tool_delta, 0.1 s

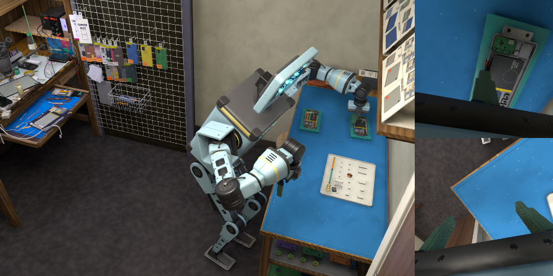R 338 1272 1188, 0 100 0, 61 0 79, 110. L 841 1430 1840, 1 100 3, 97 0 -23, 0. Base. Camera 2329, 0 65 76, 100 0 0

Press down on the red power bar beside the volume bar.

R500500500 L506499500500502500500 B500500500
